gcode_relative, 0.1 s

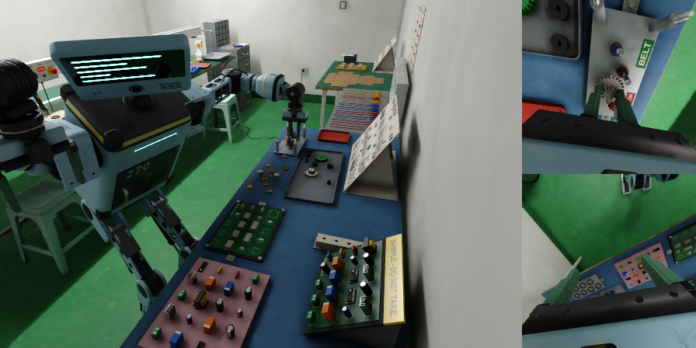R 378 -395 345, 0 0 -100, 0 100 0, 110. L 309 670 57, 0 0 -100, -97 -23 0, 26. Base. Camera 1027 -575 682, -51 69 -51, 81 59 -2

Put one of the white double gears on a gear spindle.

T2 G91 G1 X-0.1 Y0.0 Z-1.4 A0.0 B0.0 C0.0 S0.0
